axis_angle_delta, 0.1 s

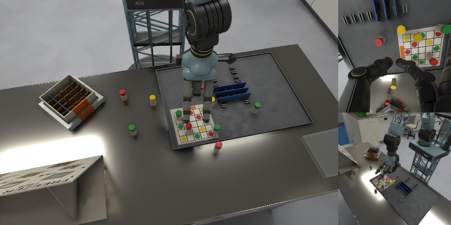R 570 130 977, -5 -1 -100, 100 -4 -5, 5, tips 0 -16 176, 30 119 162, 0 13 178, -30 124 157. Camera 1022 31 1583, -51 2 -86, 4 100 0

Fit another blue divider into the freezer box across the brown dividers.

position: -0.2 7.3 -0.2; rotation: 0.07 0.41 0.91 6.0; thumb: 0.0 -0.1 -0.1; index: 0.0 0.3 -0.3; middle: 0.0 0.0 -0.1; ring: 0.0 0.0 0.0
